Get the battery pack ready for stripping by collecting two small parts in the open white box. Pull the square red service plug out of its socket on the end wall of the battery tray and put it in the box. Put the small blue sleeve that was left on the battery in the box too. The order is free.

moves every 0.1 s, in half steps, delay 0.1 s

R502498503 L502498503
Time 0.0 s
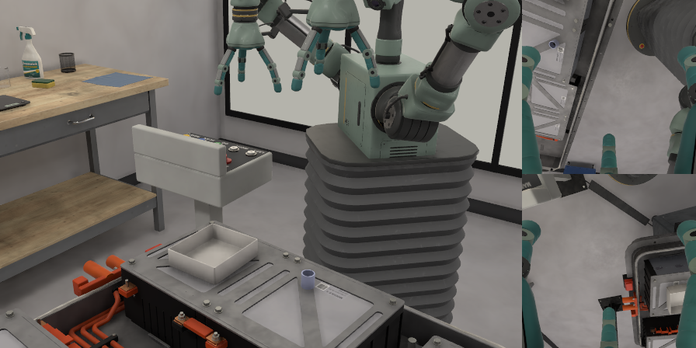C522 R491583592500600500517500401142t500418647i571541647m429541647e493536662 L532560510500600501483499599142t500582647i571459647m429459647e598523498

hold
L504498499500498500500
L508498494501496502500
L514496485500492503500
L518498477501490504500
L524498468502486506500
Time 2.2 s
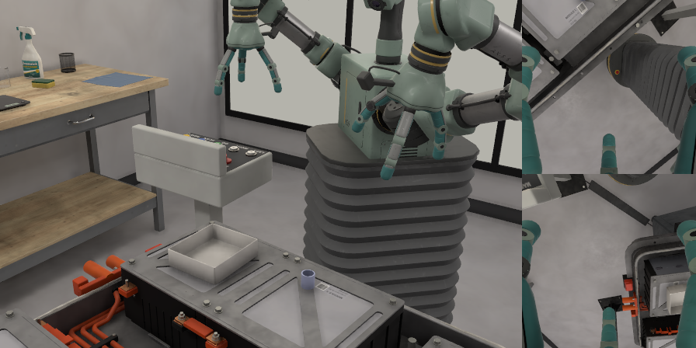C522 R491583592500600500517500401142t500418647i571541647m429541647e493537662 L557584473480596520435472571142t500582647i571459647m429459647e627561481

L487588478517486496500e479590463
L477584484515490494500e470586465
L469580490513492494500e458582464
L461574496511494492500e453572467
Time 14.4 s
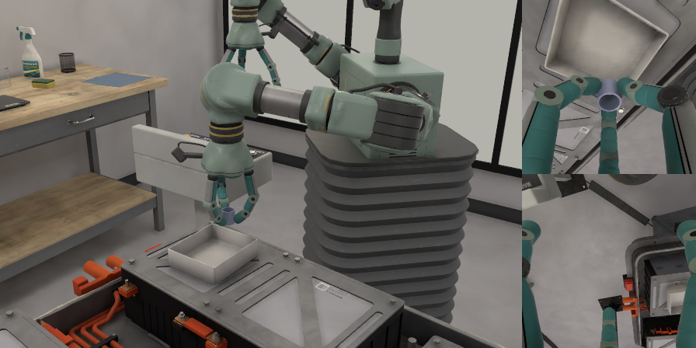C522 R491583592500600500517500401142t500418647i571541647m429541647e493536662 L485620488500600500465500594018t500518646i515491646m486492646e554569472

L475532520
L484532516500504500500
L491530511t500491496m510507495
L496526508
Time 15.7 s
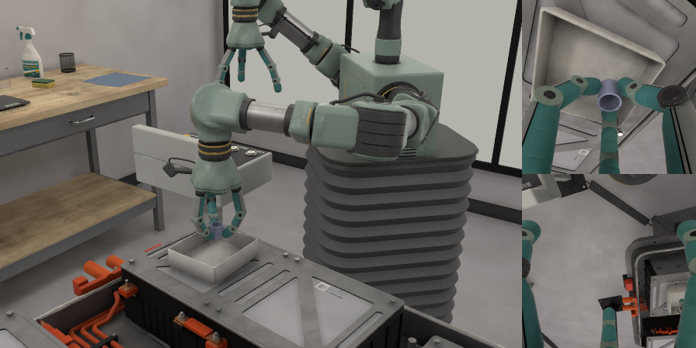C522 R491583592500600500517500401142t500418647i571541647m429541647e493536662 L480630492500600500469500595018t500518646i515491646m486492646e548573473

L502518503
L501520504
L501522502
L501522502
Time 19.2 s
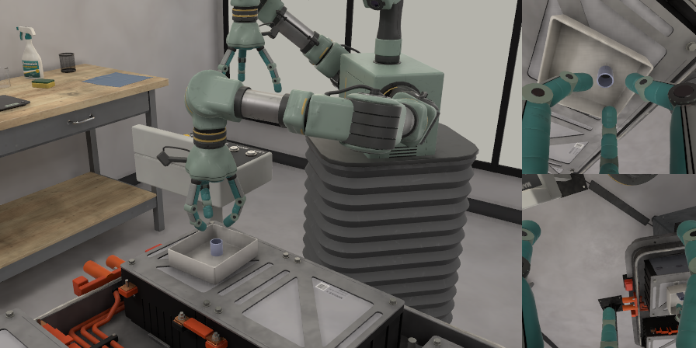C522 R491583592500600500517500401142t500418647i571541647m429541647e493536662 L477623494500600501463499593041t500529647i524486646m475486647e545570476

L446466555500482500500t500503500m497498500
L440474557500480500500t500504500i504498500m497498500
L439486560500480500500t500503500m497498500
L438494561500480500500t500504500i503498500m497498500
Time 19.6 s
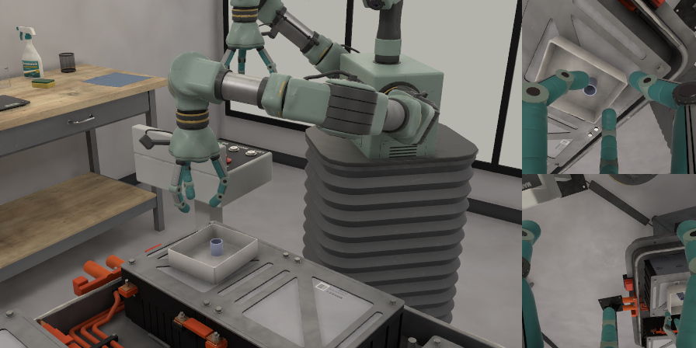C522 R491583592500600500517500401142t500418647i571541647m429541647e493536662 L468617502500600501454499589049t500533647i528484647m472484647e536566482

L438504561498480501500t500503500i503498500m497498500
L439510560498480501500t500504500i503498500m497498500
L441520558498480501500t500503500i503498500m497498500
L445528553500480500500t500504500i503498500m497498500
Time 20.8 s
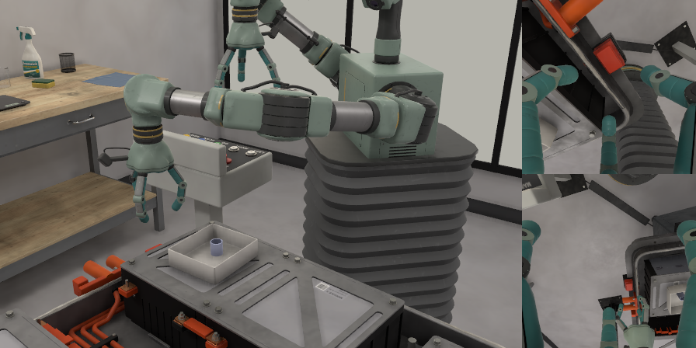C522 R491583592500600500517500401142t500418647i571541647m429541647e493536662 L443634523500600500428500569074t500546647i539478647m461478647e511575502

L495550511
L499544508
L501536504
L502530503
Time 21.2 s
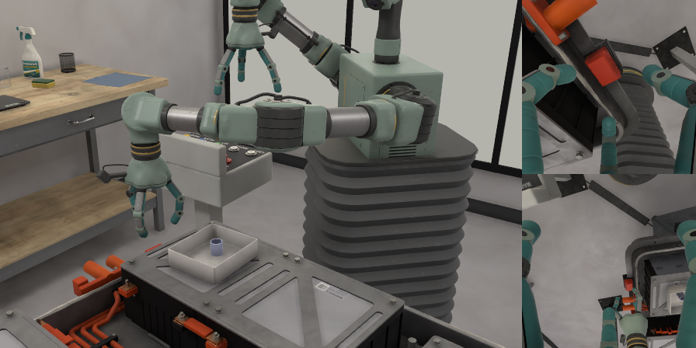C522 R491583592500600500517500401142t500418647i571541647m429541647e493536662 L442643525500600500425500566077t500547647i540477647m460477647e509581504

L502518503
hold
hold
L504498502
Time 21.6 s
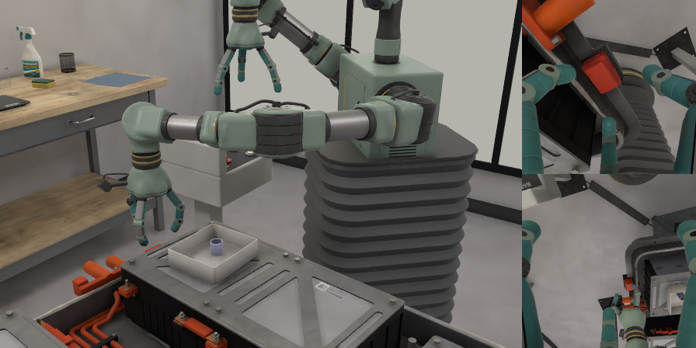C522 R491583592500600500517500401142t500418647i571541647m429541647e493536662 L442647525500600500425500566077t500547647i541477647m459477647e509583504

hold
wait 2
L501502502t500499500i499500500m501501500
L501506502t500495499i494503499m506503499
L501512502t500499500i499500500m501500500
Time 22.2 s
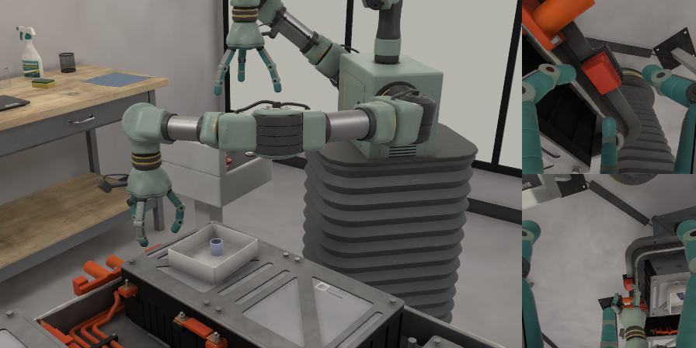C522 R491583592500600500517500401142t500418647i571541647m429541647e493536662 L442647525500600500425500566077t500547647i540477647m460477647e509584503

L501516502t500496500i495503500m505503500
L501520502t500500501i501500501m499500501
L500524503m499500500
L501528502501498502500t500501500i502499500
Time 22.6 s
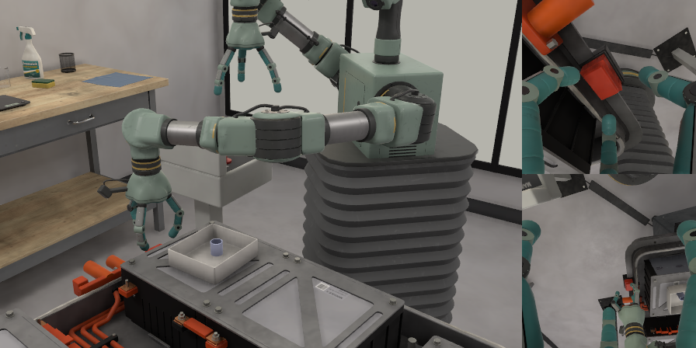C522 R491583592500600500517500401142t500418647i571541647m429541647e493536662 L441651525500600500425500566070t500543647i537479647m463479647e509585504

L501528502m499499500
L501528502
L502528503
L502526503
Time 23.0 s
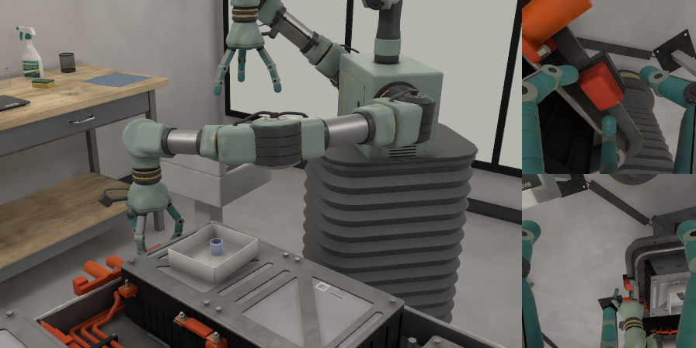C522 R491583592500600500517500401142t500418647i571541647m429541647e493536662 L441656525500600501424499565072t500544647i539478647m462478647e509588503

L502522503
L502518503
L504514502
hold
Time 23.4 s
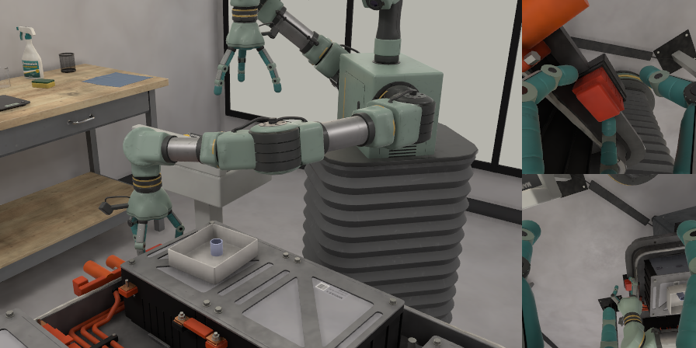C522 R491583592500600500517500401142t500418647i571541647m429541647e493536662 L441660525500600501424499565073t500544647i539478647m461478647e509591504

hold
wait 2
Lt500498500i497502500m503502500
L501498502t500490498i488507497m512507497
Lt500495500i496502500m504503500
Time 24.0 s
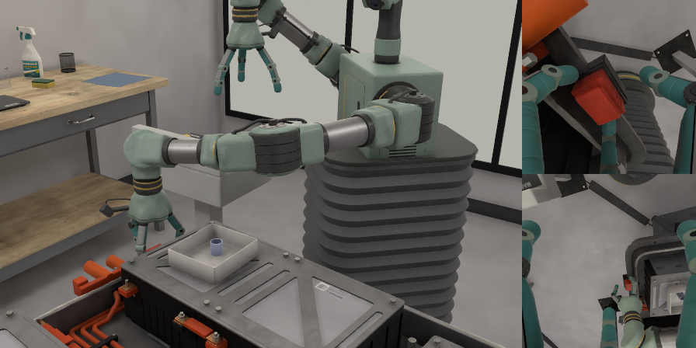C522 R491583592500600500517500401142t500418647i571541647m429541647e493536662 L441661525500600501424499565070t500543647i538478647m463478647e509592503

Lt500495500i496502500m504502500
Lt500497501i502499501m499499501
hold
Lt500496500
Lt500495500
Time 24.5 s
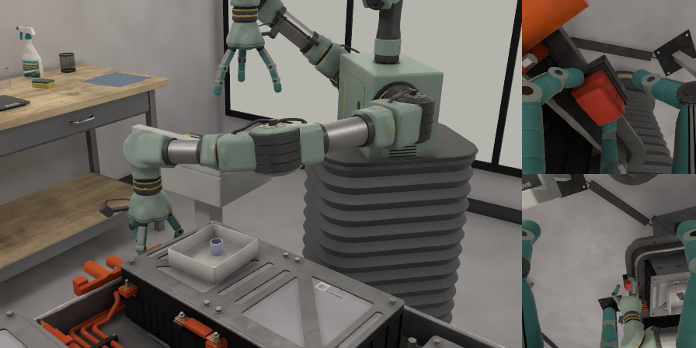C522 R491583592500600500517500401142t500418647i571541647m429541647e493536662 L441661525500600501424499565059t500535646i533481646m466480647e508592504

Lt500495500
Lt500495500
Lt500495500
L503496500t500495500
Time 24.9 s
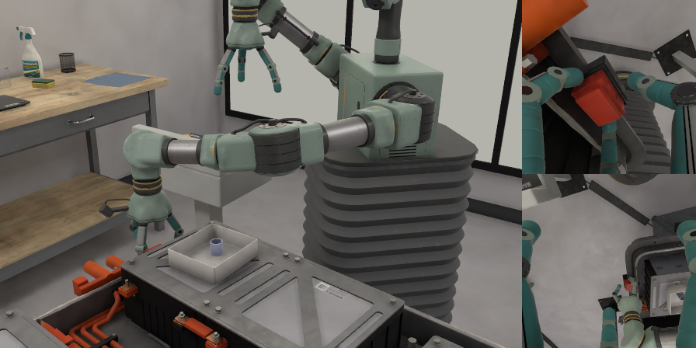C522 R491583592500600500517500401142t500418647i571541647m429541647e493536662 L441661525500600501424499565056t500530646i534481646m465480647e508592504

Lt500496500
Lt500496500
Lt500496500
Lt500496500
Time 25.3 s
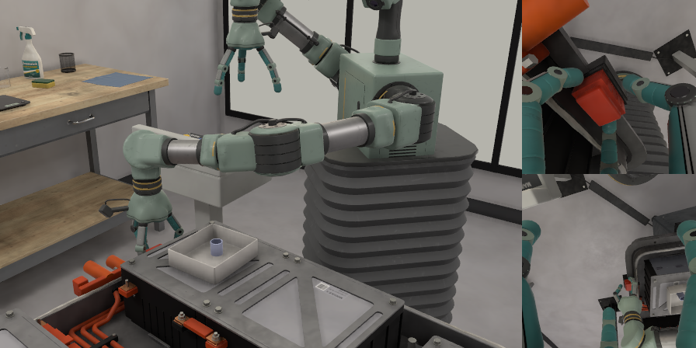C522 R491583592500600500517500401142t500418647i571541647m429541647e493536662 L441661525500600501424499565053t500525646i534481646m465480647e508592504

Lt500496500
Lt500496500
Lt500496500
Lt500496500
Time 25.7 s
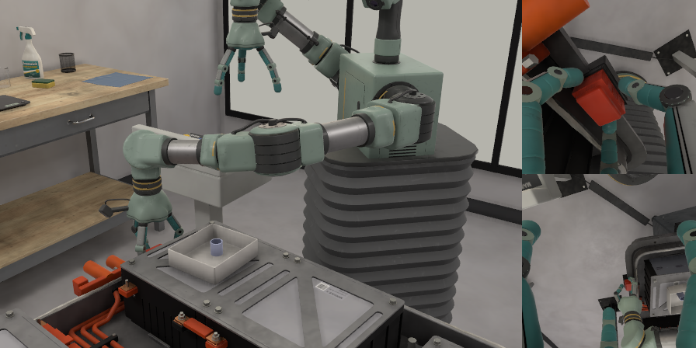C522 R491583592500600500517500401142t500418647i571541647m429541647e493536662 L441661525500600501424499565049t500520646i534481646m465480647e508592504

Lt500496500
Lt500496500
Lt500496500
Lt500496500
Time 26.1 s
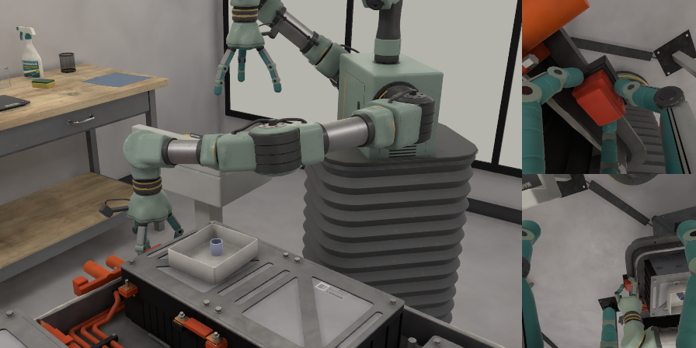C522 R491583592500600500517500401142t500418647i571541647m429541647e493536662 L441661525500600501424499565046t500515646i534481646m465480647e508592504

Lt500495500
Lt500495498i493504499m508504498
Lt500490494i485509496m517509495
Lt500488492i482510494m520511493
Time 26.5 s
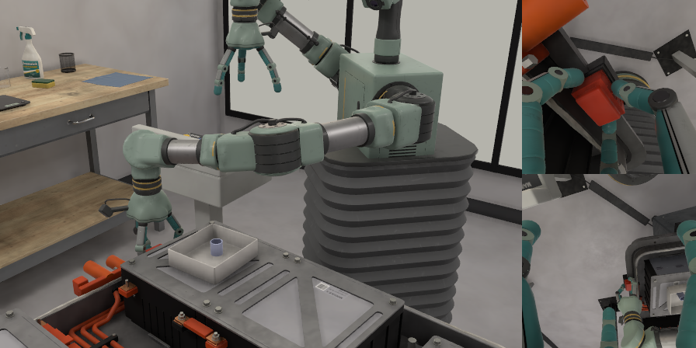C522 R491583593500600500517500401142t500418647i571541647m429541647e493536662 L441661525500600501424499565042t500511647i531482646m466481647e508592504

Lt500486491i482510493m522512492
Lt500484490i478511491m525513490
Lt500483490i477512491m527514490
Lt500481488i473513488m530516487
Lt500479487i470515486m533518485
Lt500478486i469515485m534518484
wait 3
L503492500
L503488500i468514485m535516484
L503486500
L503482500
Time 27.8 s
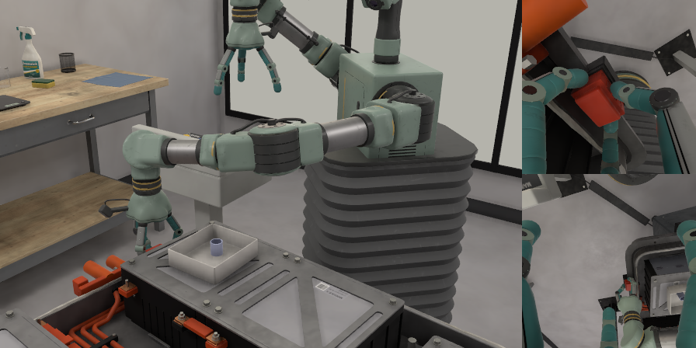C522 R491583593500600500517500401142t500418647i571541647m429541647e493536662 L441661525500600500424500565038t500510645i530485646m467483646e508592504

L506480501
L506476501
L504472499
L503468500i467513484m535515483
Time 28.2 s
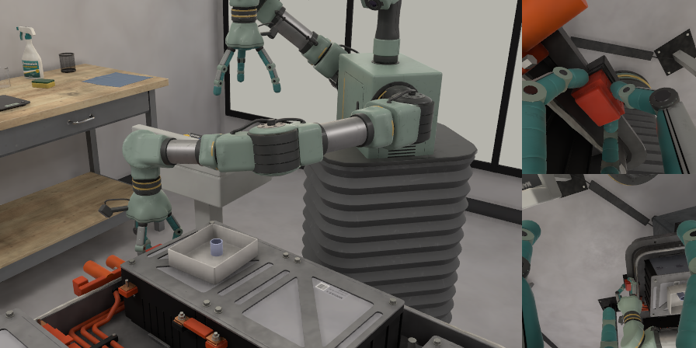C522 R491583592501600500517500401142t500418647i571541647m429541647e493536662 L441661525500600501425500566038t500510645i530485646m467484646e509592503

L503466500t500478485i469515484m534516483
L504462502
L507472503t500482489i473514487m530515486
L504484502t500487492i477511490m525513489
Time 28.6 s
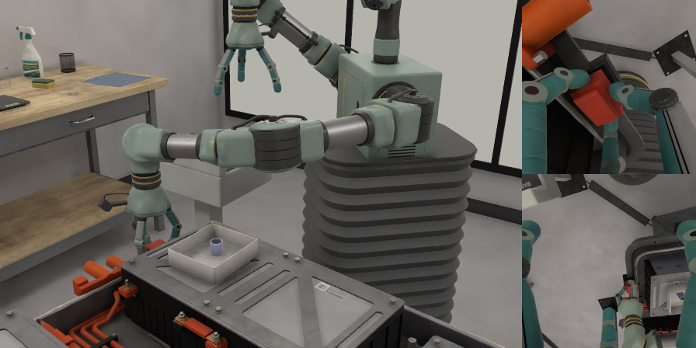C522 R491583592500600500517500401142t500418647i571541647m429541647e493536662 L441657524499600501424499565035t500508644i529485646m468484646e509589503

L500486503t500484491i474513488m529514487
L500484503t500482488i471515485m532516484
L502484503t500480487i470516484m533517483
L504486502
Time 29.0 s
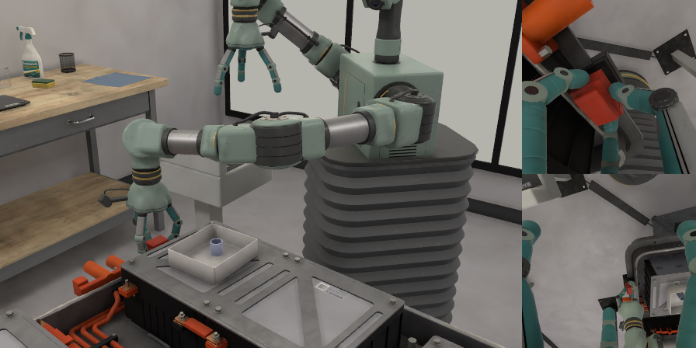C522 R491583592500600500517500401142t500418647i571541647m429541647e493536662 L441655525500600501424499565035t500508644i529485646m468484646e509588503

L504490502
hold
hold
hold
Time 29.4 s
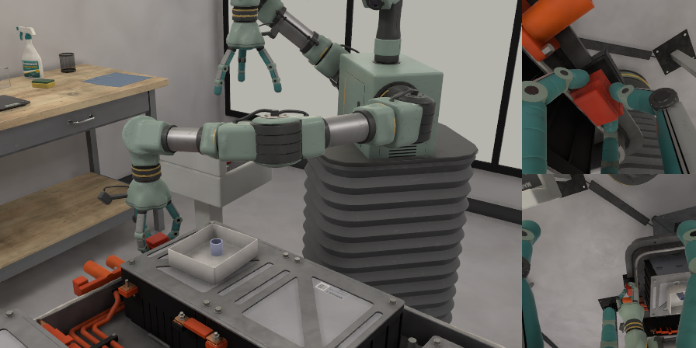C522 R491583592500600500517500401142t500418647i571541647m429541647e493536662 L441653525499600501424499565035t500508644i529485646m468484646e509587503

L502488503
L504480502
L504468502500498500500
L504462502
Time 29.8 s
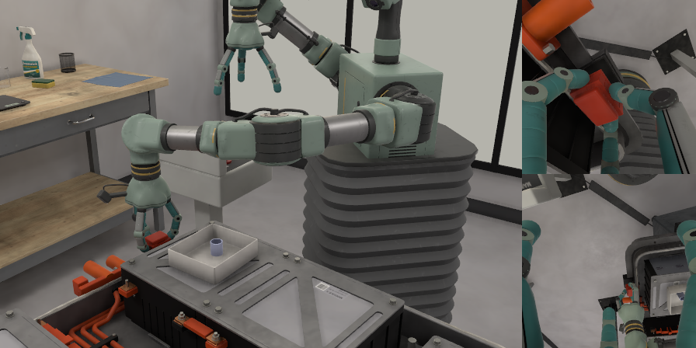C522 R491583592500600500517500401142t500418647i571541647m429541647e493536662 L441652525500600501424499565035t500508644i529485646m468484646e509587503

L506456501500496500500
L507454500
L508448497498496501500
L511444495t500481488i469515484
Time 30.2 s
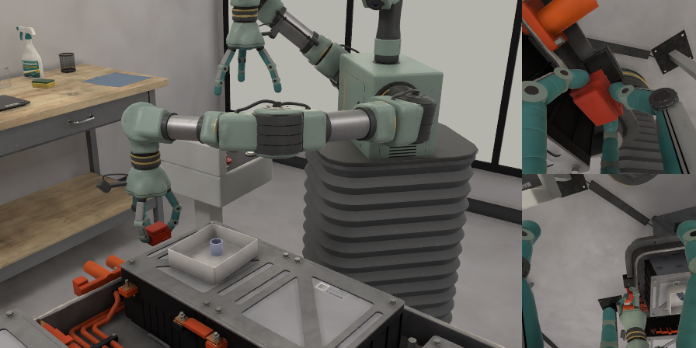C522 R491583592500600500517500401142t500418647i571541647m429541647e493536662 L441646524499600501423499564035t500508644i529485646m468484646e509583503

L514440492500496500500
L516436489500496500500
L520434486499496498500
L522434482499496498500
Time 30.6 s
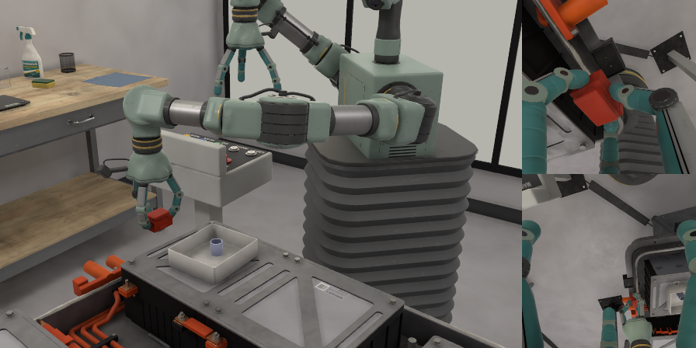C522 R491583592500600500517500401142t500418647i571541647m429541647e493536662 L443636522499600501422499562035t500508644i529485646m468484646e511578502

L527434479499494498500
L530434474
L537438469500494500500
L541440464
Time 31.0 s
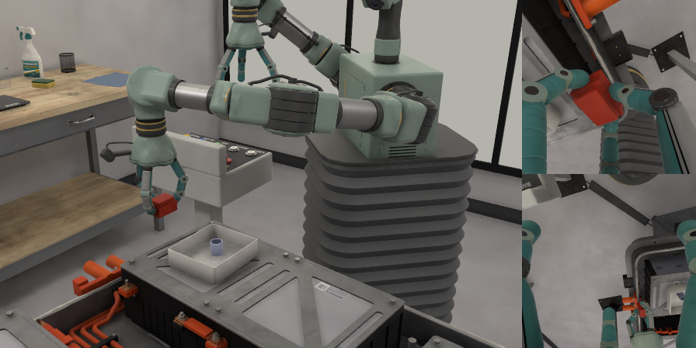C522 R491583592500600500517500401142t500418647i571541647m429541647e493536662 L447626518500600500420500560035t500508644i529485646m468484646e515571499

L545446459500494500500
L548450457
L550456453500494500500
L552464449m534516483
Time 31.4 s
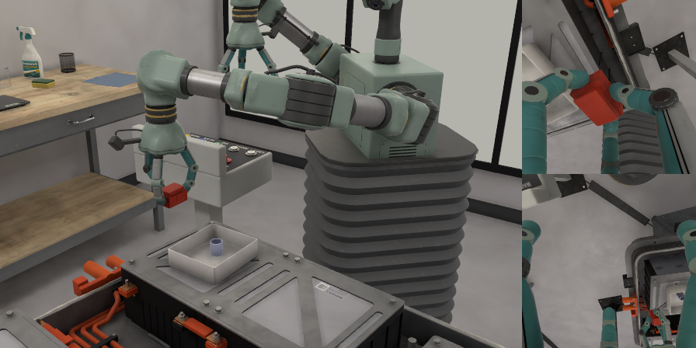C522 R491583592500600500517500401142t500418647i571541647m429541647e493536662 L454618511499600500418499558035t500508644i529485646m468484646e521566494

L554470448499494498500
L555476447499494498500
L557484448
L557492448500494500500
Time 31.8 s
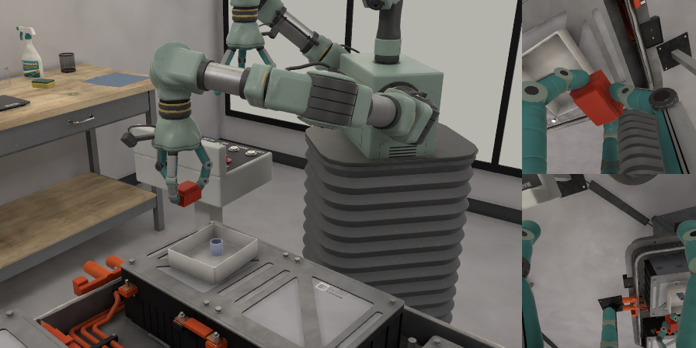C522 R491583592500600500517500401142t500418647i571541647m429541647e493536662 L462614502500600500417500555035t500508644i529485646m468484646e530564487

L555500449
L552506452500494500500
L548512454
L545518459499496498500
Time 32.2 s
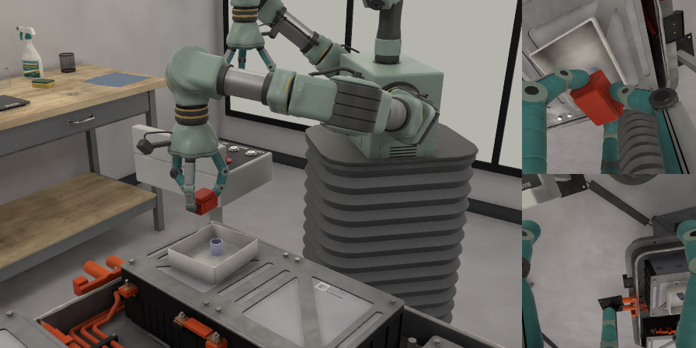C522 R491583592500600500517500401142t500418647i571541647m429541647e493536662 L471614494499600500415499553035t500508644i529485646m468484646e539565481

L540524462499496498500
L536528468
L530532474
L525534480500498500500
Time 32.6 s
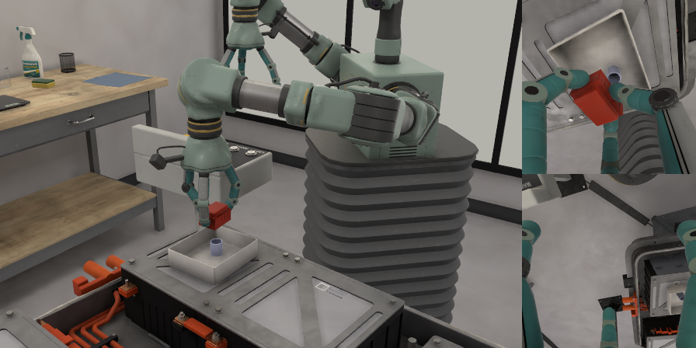C522 R491583592500600500517500401142t500418647i571541647m429541647e493536662 L477619487500600500414500551035t500508644i529485646m468484646e546568476

L518534487t500482489i469515483m534516483
L511532492
L508528497
L504524499
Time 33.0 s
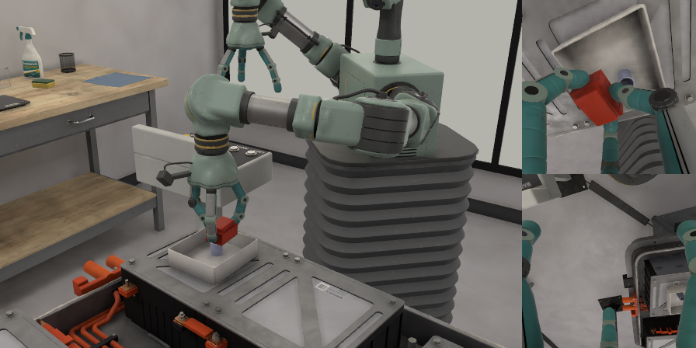C522 R491583592500600500517500401142t500418647i571541647m429541647e493536662 L480625484500600500414500551035t500508644i529485645m468484646e549571474

hold
L504506502
hold
hold
